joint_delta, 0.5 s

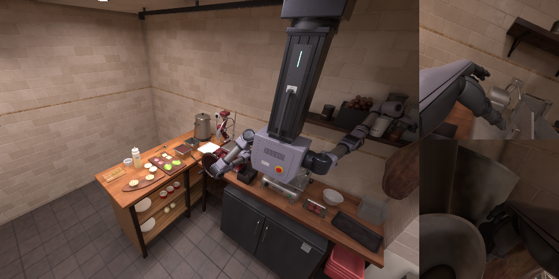R joints 91 17 44 -27 -88 41, 680 -545 1717, 33 -11 -94, 40 -88 25, 76, tips 15 1 125, 25 92 125, 5 93 125, -15 92 122, -38 92 108. L joints -42 22 140 23 -14 53, 360 226 1313, 54 -73 -41, -84 -45 -30, 96, tips 15 12 123, 26 -105 124, 5 -106 125, -16 -106 122, -40 -102 103. Torso joints 790. Base. Camera -977 -252 2211, 66 56 -50, 65 -76 3

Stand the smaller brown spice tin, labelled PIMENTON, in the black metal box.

R454506549513494501501t500500500i500499500m500499500r500500500l500499501
